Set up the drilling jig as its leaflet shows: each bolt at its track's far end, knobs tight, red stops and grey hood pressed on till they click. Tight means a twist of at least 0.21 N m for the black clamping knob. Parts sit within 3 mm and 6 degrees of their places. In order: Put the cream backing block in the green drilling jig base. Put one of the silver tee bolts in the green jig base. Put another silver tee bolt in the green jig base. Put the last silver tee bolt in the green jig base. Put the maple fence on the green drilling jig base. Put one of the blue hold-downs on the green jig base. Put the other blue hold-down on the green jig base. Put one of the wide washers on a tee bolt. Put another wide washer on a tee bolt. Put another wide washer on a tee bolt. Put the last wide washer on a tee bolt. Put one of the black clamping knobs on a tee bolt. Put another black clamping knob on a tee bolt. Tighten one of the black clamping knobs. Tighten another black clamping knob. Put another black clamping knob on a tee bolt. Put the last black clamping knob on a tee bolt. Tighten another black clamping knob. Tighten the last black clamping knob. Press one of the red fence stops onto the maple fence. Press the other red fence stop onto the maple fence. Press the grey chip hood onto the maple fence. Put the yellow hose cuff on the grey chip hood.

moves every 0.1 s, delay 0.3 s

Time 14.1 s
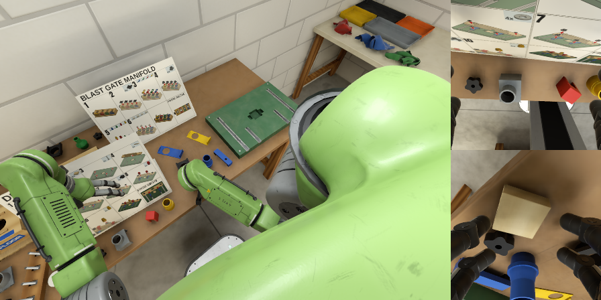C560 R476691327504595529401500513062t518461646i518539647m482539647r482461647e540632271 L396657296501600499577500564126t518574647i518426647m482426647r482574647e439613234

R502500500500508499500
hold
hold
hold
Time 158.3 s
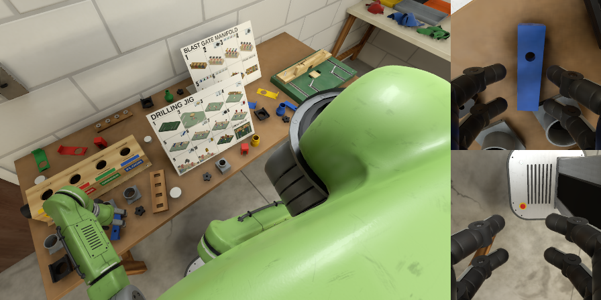C559 R498669264501600501562500422036t519474647i518526647m482526647r482474647e564626293 L394691286500600502401500484036t518526646i518474646m482474647r482526646e443635227

L499508496
L498515494500501500500
L499515496
L499510499
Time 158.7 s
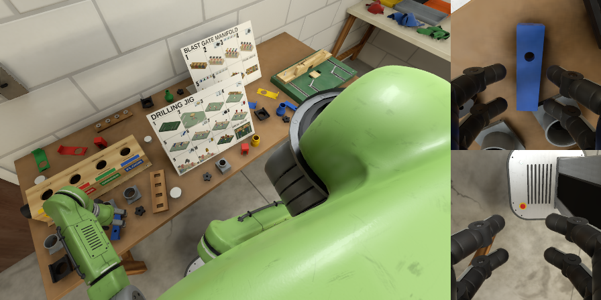C560 R498669264501600501562500422036t519474647i518526647m482526647r482474647e564626293 L394691286500600502401500484036t518526646i518474646m482474647r482526646e443635227

hold
L500501500
hold
Lt500495500i500505500m500506500r500495500
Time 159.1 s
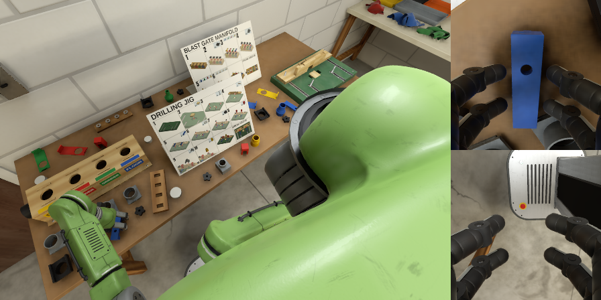C559 R498669264501600501562500422036t519474647i518526647m482526647r482474647e564626293 L393697285500600502401500485036t518526646i518474646m482474647r482526646e443636227

Lt500489500i500511500m500511500r500489500
Lt500496500i500503500m500503500r500497500
Lt500495499i500508498m500508498r500492498
Lt500490496i500516494m500517494r500484494
Lt500483493i500525489m500525489r500476490
